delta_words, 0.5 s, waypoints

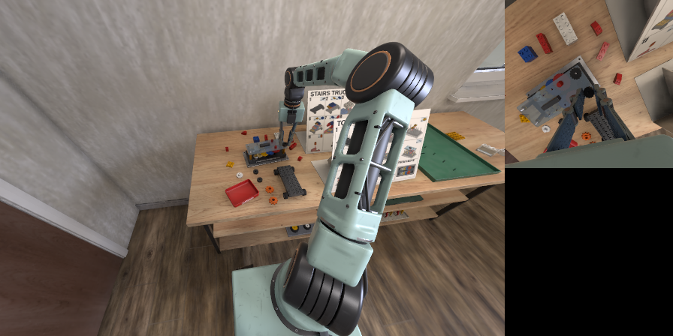R 154 502 623, 1 100 1, 100 0 -6, 23. Base. Head -8 48. Camera 604, 0 74 67, 100 0 0

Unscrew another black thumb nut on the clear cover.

R up 1 ccw 2 open 10 E501499
